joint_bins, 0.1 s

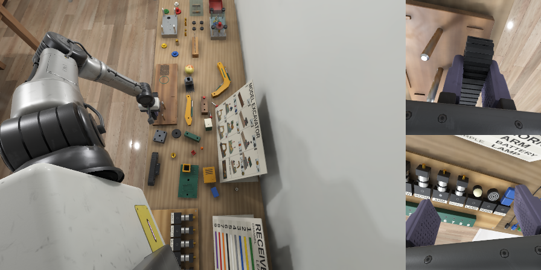R joints -57 2 0 142 0 -86 1, 60 -240 210, -2 -1 -100, 2 -100 1, 94. L joints -13 72 -47 83 68 -30 74, 186 583 76, 0 0 -100, -89 46 0, 25. Torso joints 614. Base. Head 61 69. Camera 187 49 937, 18 31 -93, 87 -49 0

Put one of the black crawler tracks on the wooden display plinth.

128 128 128 128 128 128 128 255 129 127 128 127 128 127 127 40 128 128 128 128 128 128
